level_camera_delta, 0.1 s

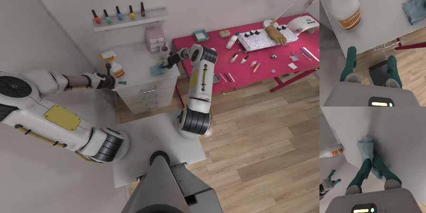R 13 696 611, -72 69 2, 68 71 18, 3. L -274 607 416, 19 81 55, 94 0 -33, 72. Camera 725, 0 93 36, 100 0 0

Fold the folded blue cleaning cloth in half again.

R504502502500500500497 L500500500
